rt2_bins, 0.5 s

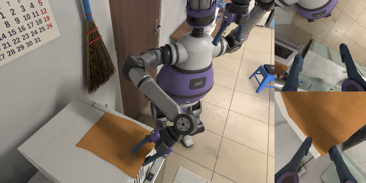R 593 -506 1137, 0 -77 -64, 54 54 -64, 46. L 307 -28 1382, 0 0 -100, 0 100 0, 100. Camera 877 -572 1738, -71 16 -69, 25 97 -3

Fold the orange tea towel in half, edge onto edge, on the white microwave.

0 124 124 146 128 128 128 173 128 128 128 128 128 128 0
